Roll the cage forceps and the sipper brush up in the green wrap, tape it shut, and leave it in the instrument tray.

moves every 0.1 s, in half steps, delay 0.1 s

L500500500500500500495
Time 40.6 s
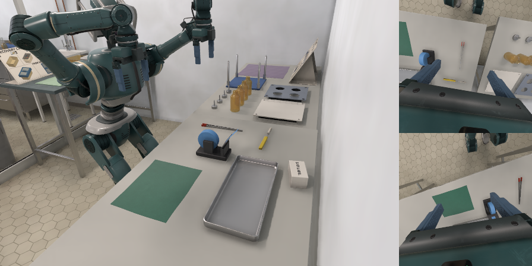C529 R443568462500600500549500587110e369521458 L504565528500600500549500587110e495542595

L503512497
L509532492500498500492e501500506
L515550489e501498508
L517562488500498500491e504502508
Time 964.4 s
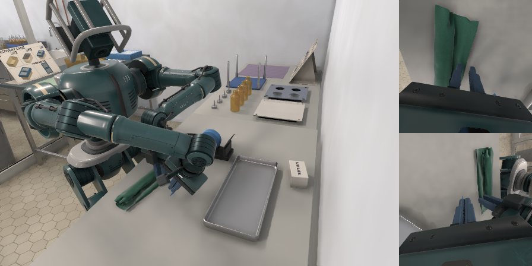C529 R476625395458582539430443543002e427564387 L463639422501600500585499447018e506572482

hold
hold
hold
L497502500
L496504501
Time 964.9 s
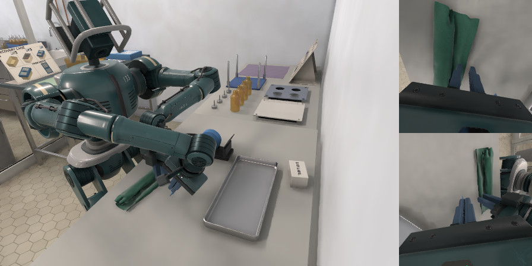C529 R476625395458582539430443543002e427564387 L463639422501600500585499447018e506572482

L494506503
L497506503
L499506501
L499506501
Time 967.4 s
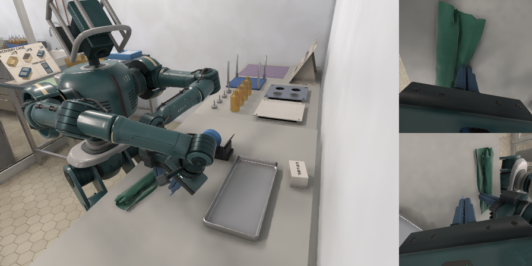C529 R476625395458582539430443543002e427564387 L462641423500600499585500447004e506574482

L499500501500500500497
hold
hold
hold
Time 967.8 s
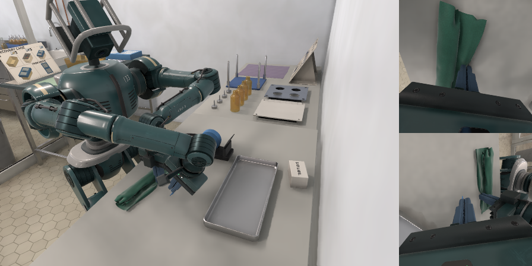C529 R476625395458582539430443543002e427564387 L461641423500600499585500447001e506574482

hold
L499502501500500500505
hold
hold
hold
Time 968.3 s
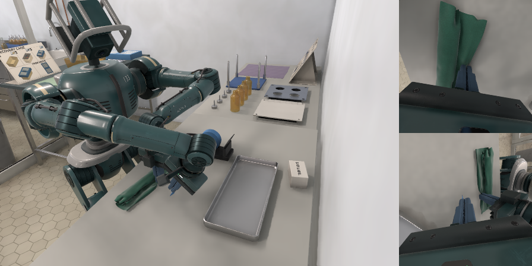C529 R476625395458582539430443543002e427564387 L461641423500600499585500447002e506574482

hold
hold
hold
hold
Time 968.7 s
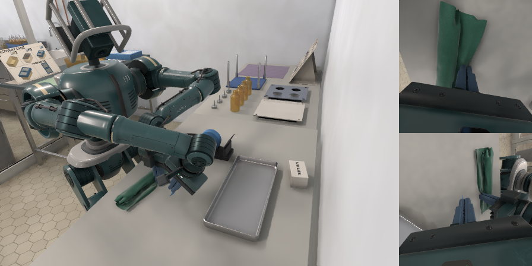C529 R476625395458582539430443543002e427564387 L461641423500600499585500447002e506574482

L500498500499500501500
L499494501496500504500
L499492501491500505500
L497494500491500505500
L497494500491500505500e508494512
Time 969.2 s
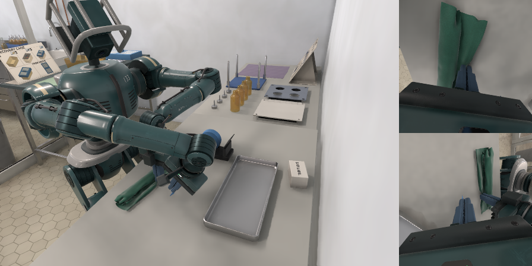C529 R476625395458582539430443543002e427564387 L461640423498600495585500447002e508574485

L497494500491500505500
L499494501488500505500
L500496503485500508500
L499492501483500508500
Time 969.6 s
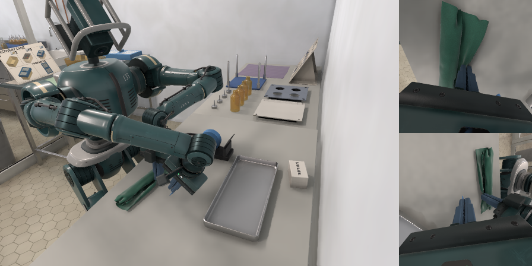C529 R476626395458582539430443543002e427563387 L460639423494599488585499447002e510574489

L497494500481500509500
L497494500480500508500
L500494500483500508500
L499492501483502508500
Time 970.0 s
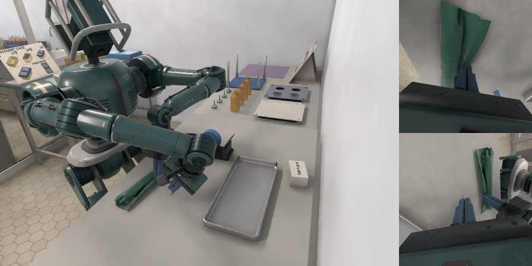C529 R476625395458582539430443543002e427563387 L460638424488596475585496447002e514576496

L497494503483502508500
L499496501
L500498500496500501500
hold
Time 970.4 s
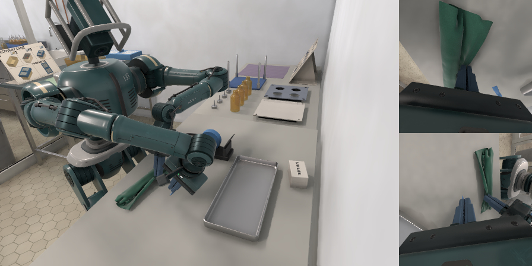C529 R476625395458582539430443543002e427563387 L460637424484593466585495447002e516577500

hold
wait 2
R491504508501500504500
R484506515503498506500
R479508516502498509500
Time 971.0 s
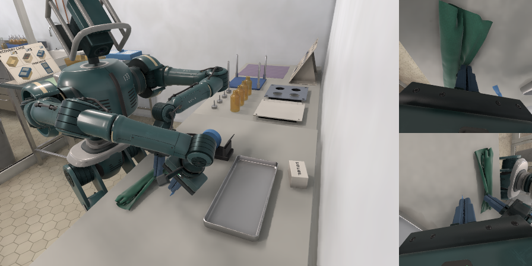C529 R475626396456581539431442543002e427563387 L460637424484593466585495447002e516577500

R479508516502498509500
R481508517504498510500
R481508517505500509500
R479508516504500507500
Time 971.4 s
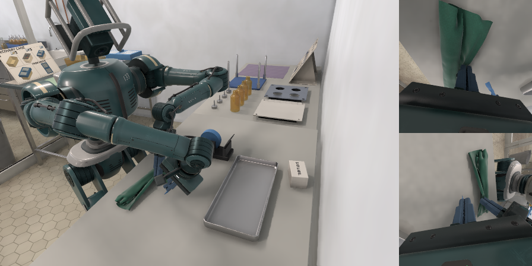C529 R470627400451577540434437541002e426563386 L460637424484593466585495447002e516577500

R479506516502498509500
R481506515502498509500
R481508515502498509500
R484510512503500506500
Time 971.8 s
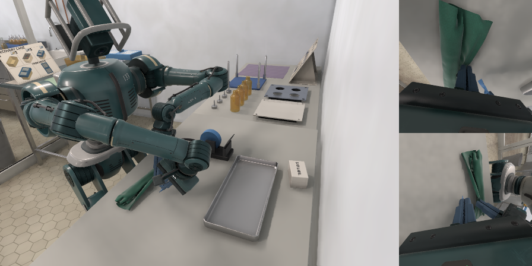C529 R466629403446574541437432539002e425564385 L460637424484593466585495447002e516577500

R488508508503500506500
R491508505
R491506505
R490506507501498501500
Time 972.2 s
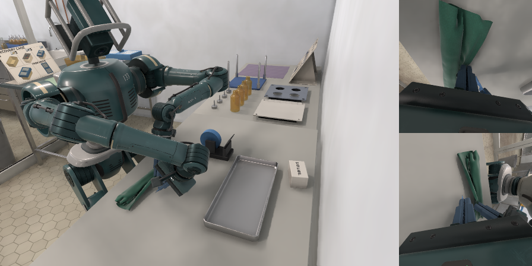C529 R464631405444571542439430538002e425564384 L460637424484593466585495447002e516577500

R493506507503498503500
R493506507
R494506505500500503500
R497506503
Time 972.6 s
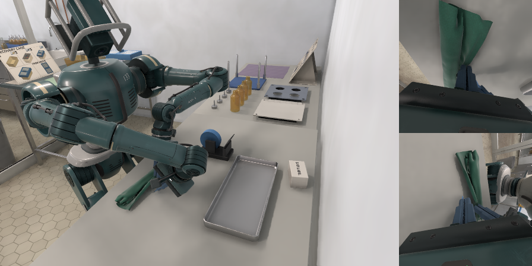C529 R462632406442570542440429536002e424565384 L460637424484593466585495447002e516577500

R500508500
R503510497
R503510497
R503508497
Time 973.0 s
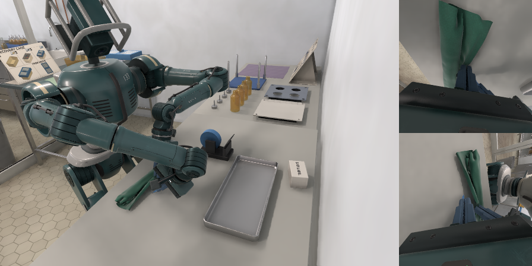C529 R462634406442570542441428537002e425566384 L460637424484593466585495447002e516577500

R504508499
R504508499
R504508499
R504506496
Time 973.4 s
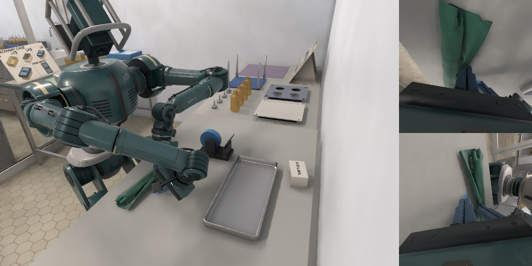C529 R463635406442570542441428537002e426568385 L460637424484593466585495447002e516577500

R504506496
R503506497
R503508500
R503506500
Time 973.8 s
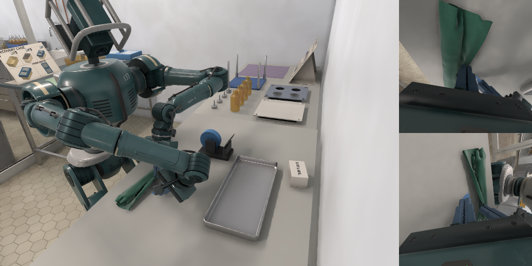C529 R464637405442570542441428537002e427569385 L460637424484593466585495447002e516577500

R501506499
R501506499
R501506499
R501504499
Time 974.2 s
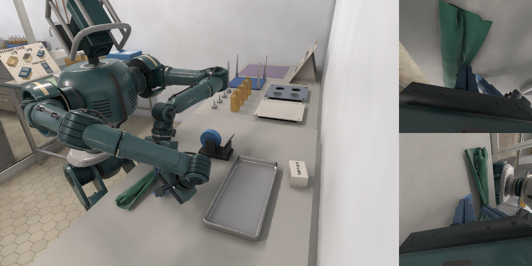C529 R464638405442570542441428537002e427570386 L460637424484593466585495447002e516577500

hold
hold
hold
R497500503
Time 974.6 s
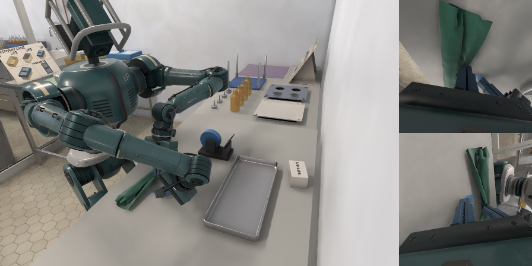C529 R464638405442570542441428537002e427570386 L460637424484593466585495447002e516577500

R493500504
R491498505
R493500504
R494500505
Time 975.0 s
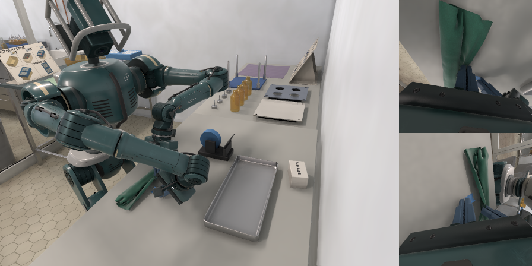C529 R463638406442570542441428537002e426569385 L460637424484593466585495447002e516577500

R493500504
R491500505
R491502505
R493502507
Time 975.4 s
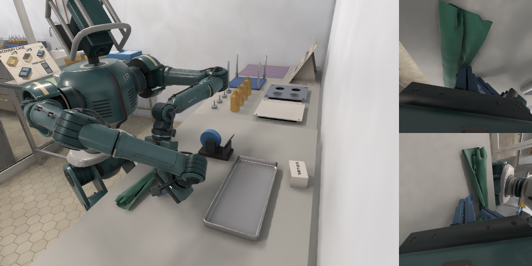C529 R461639407442570542441428537002e425568384 L460637424484593466585495447002e516577500

R494500505
R494500505
R493500504
R494500503
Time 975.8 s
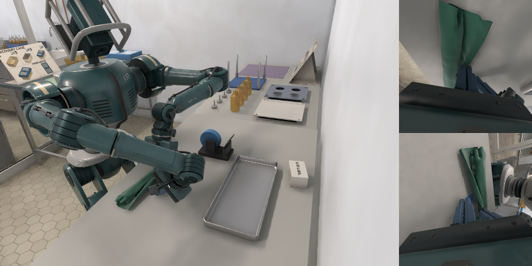C529 R460639408442570542441428537002e424568383 L460637424484593466585495447002e516577500

hold
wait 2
R501500499
R504500499
R506502497 L501502499
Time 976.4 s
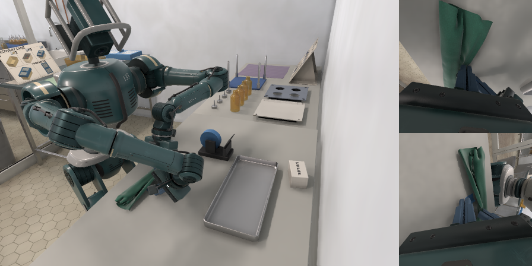C529 R460639408442570542441428537002e424568383 L460637424484593466585495447002e516577500

R506502497 L504504499503500500500
L504506499
L504506499503498500500
L504506499
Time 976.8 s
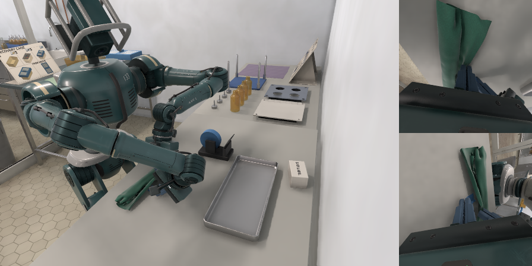C529 R461639407442570542441428537002e425568383 L460637423484593467585496447002e516578500

L506506497503500500500
L504506499
L501506499
hold
